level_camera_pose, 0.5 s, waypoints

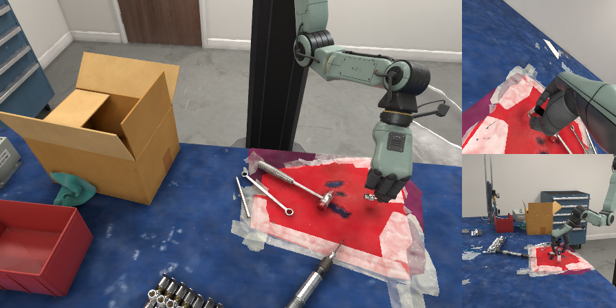R 365 596 448, 0 100 0, -26 0 -97, 16, tips 20 32 148, 20 81 150, 8 53 89, -13 48 79. Camera 681, 0 73 69, 100 0 0
R591649362500600500474500403016t500500500i500500500m500500500r500500500

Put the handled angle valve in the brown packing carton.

R591649362500600500474500403003t501512498i501489498m500500498r500501498
